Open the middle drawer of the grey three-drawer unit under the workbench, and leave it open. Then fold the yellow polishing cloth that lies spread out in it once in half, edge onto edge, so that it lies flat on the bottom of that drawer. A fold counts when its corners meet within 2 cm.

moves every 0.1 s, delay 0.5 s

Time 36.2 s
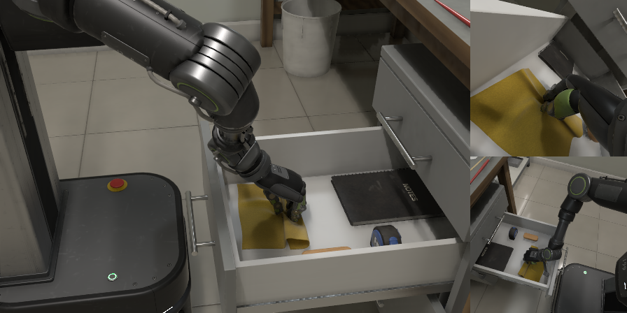C536 R525685457500600500599500512009t517539613i525564613m506563614r489565611l473563599e495579403

Rt501507500i500496500m500501501r500496500l500498500
Rt501514497i499492499m500496499r500494500l500496500
R501501500t502519495i499489499m500493499
Rt502516495m499493499r500496500l499499500
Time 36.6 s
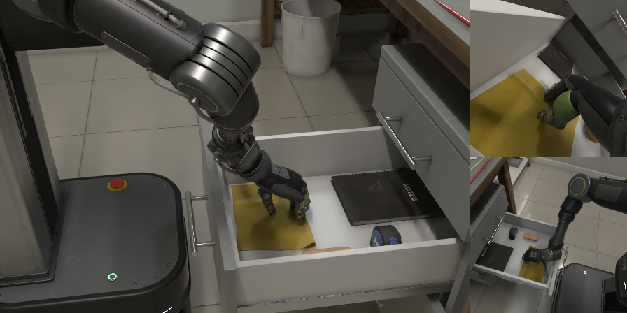C536 R525685457501600500599499512032t516523612i525571614m507573614r489572611l473571599e495579404

Rt501507498r500497500l499500500
R500499500t500500501r500497500l499500500
R500493500t499494503i500505501m500501501r500501500l499503500
R500487500500501499500t499490504i501509502m500502501r500504500l500506500
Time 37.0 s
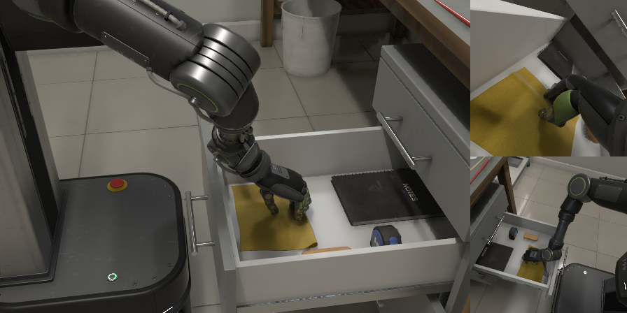C536 R525685457502600500599498512021t517532612i525566613m507573614r489568612l473567599e495580404

R501485499499503499500t499483503i501517502m500509501r500512500l500514499
R502486498497505499500t499492502i501508501m500502500r500505500l500507500
R502489499497505499500t499491501i500508500m500505500r500507500l499509499
R501491500498504499500t500490500i500509500m500509500r500509500l500508499
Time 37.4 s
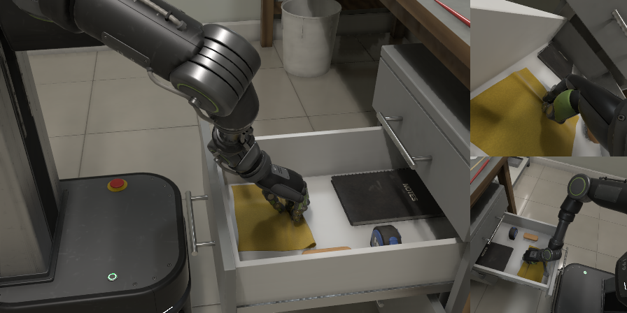C536 R525685457502600500599498512005t518541609i524559612m506568613r489565612l473563599e495580404

Rt500489500i500511500m500510500r500510500l499512498
hold
hold
hold
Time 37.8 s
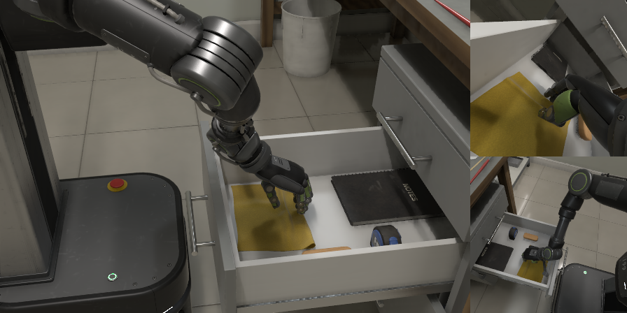C536 R526679456503600497600497507028t516528613i525572614m506573614r489573612l473572599e495576402

R495504500500499500500t500503500r500498500l500498500
R490508500501499500500t500508499i500497500m500499500r500496500l500497501
R489511501501499500500t500503500i500498500m500498500r500499500
R491511501501499500500t500503500m500499500r500498500
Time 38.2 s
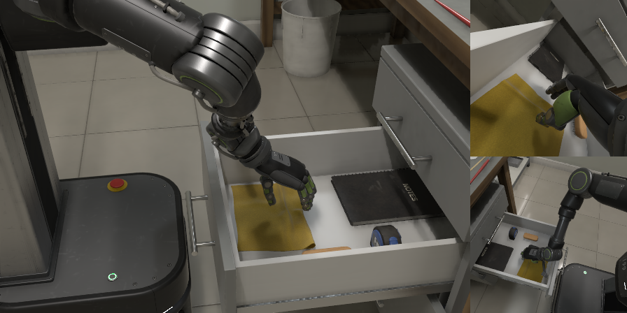C536 R526678456504600496600497505049t516518613i525583614m506583614r489583612l472583597e496576402

R495511500t501509499i500496500m500497500
R498509500t500499500i500499500
R499505500i500499500
Rt500498500i500503500
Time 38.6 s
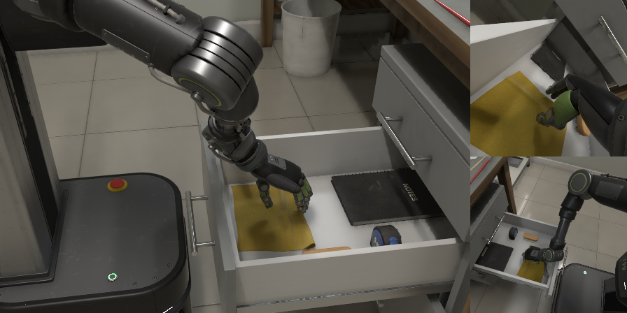C536 R524680456503600497600497506044t516522613i525581614m506582614r489580612l472580598e495577403

Rt501508499i500499500m500498500
Rt500499500i500499500m500499500
Ri500499500
R500500500t499495501
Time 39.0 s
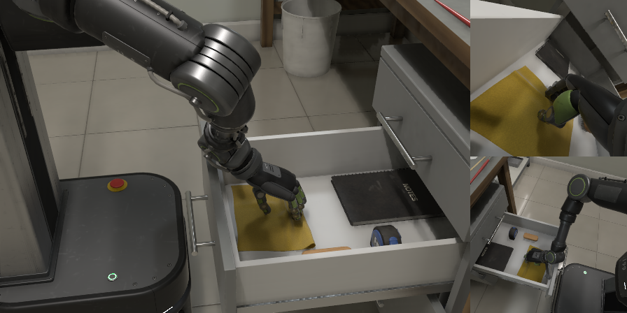C536 R522684456503600498600497506038t517525613i525579614m506580614r489579612l472580598e495580404

R500501500
R500502501
R500503501
hold
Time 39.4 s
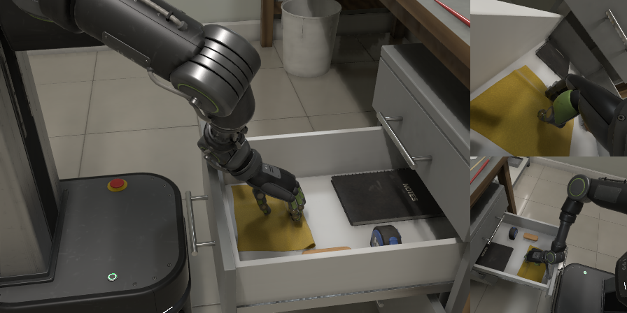C536 R522684456503600498600497506038t516524613i525579614m506578614r489579612l472580598e495580404

Rt501503500i500502500m500498500r500497500l501497501
R500502500500499499500i500499500
Rt501505500i500496500m500495500r500495500l500496501
R501502499500499498500t501502500i500501500m501500500r500498500l500498500
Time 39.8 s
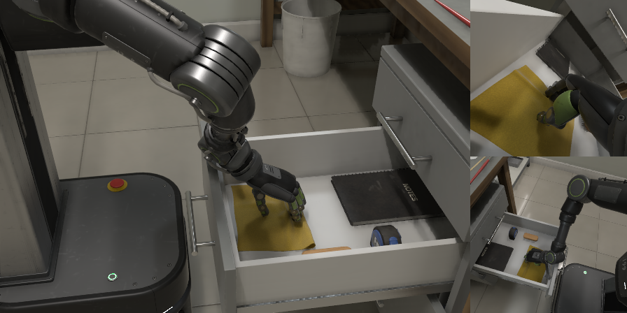C536 R522685456503600498600497506041t515522613i525579614m506578614r489579612l472580598e495580404

Rt502513497i500499500m500498499r500498500
R502502499500499498500t503524493i499493500m500495499r500498500l500499500
Rt504529490i499488500m500493499
R501500501500499498500i499489499m500493499r500498500l500501500
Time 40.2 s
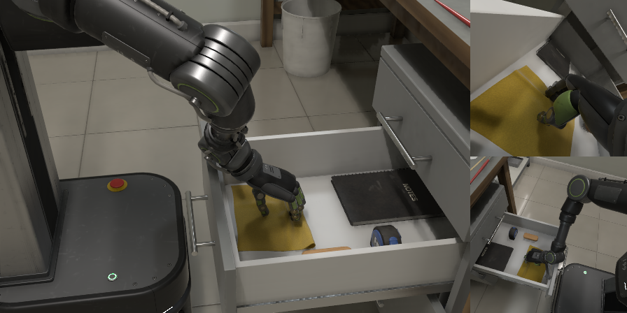C536 R522685456504600498600497507040t515522613i525579614m506577614r489577612l472578598e495580404

R501500501t502512495i500490499m500493499r500496500l500498500
R501501500500499498500t500506499i500493499m500494499r500495500l500496500
R501501500t500504500i500494499m500494499r500494500l500495500
R501502500500499499500t500506498i499492498m500494499r500494500l500495500
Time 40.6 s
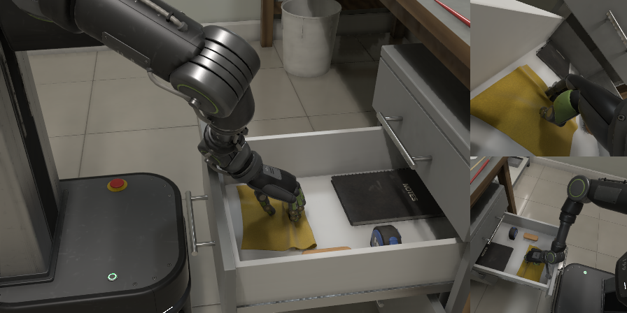C536 R523685456505600498599495509019t517538610i524575614m506572613r489574612l472573599e495580404

R501502501500499499500t501507497i499491498m500494499r500495500l500495500
Rt501508497r500496500
Rm500495499
Rt502509496i500491498m500494499r500498500l500498500
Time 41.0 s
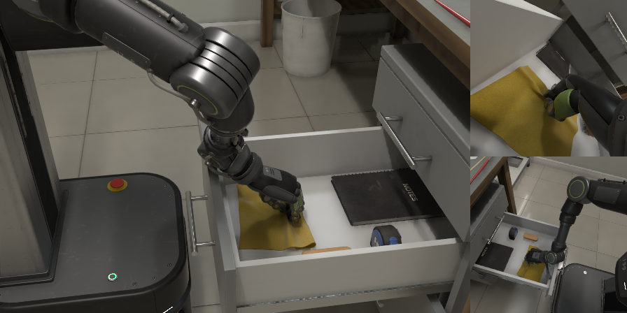C536 R523686456508600499599493510000t519552605i524566613m506565612r489569612l472570599e494581405

Rt502510496i500490498m500493499r500497499l500498500
Rt502510495i499490497l500498500
Rt502511494i499490497r500498500l500498500
Rt502511494m500492497r500498500l500498500
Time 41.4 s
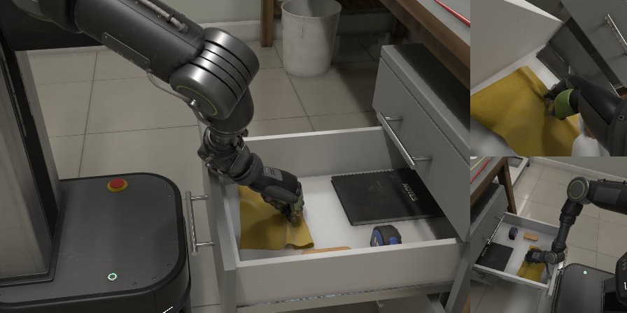C536 R524686456509600499599491511000t518553606i524565613m506562613r489563612l472564599e494581405

Rt502511495
Rt501507497i499493498m500493498
R499503500t501504499i499494499r500498500l500499500
Rt501502500i499495499m500494499l500499500
Rl500498500
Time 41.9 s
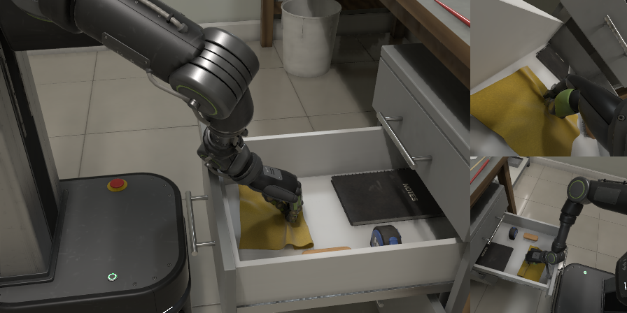C536 R524685456509600499599491511000t517553607i525563613m506562614r489560611l472562599e494581405

Rt500502500m500494498r500498500l500498500
Rl500498500
hold
Rt499503499r500499500l500499500
hold
